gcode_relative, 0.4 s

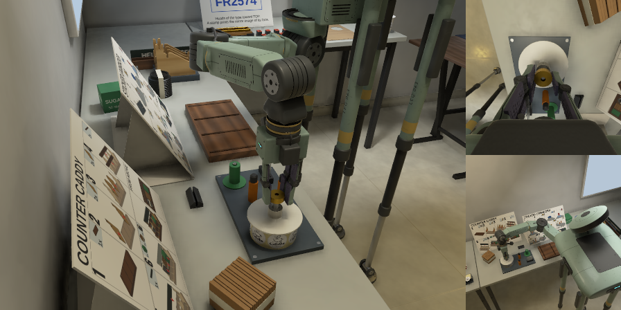R 489 505 121, 0 0 -100, 100 1 0, 30. Base. Camera 748 1069 612, -23 -80 -55, -96 27 2

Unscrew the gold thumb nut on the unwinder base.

G91 G1 X-0.7 Y-0.3 Z0.4 A0.0 B0.0 C-14.2 S44.6
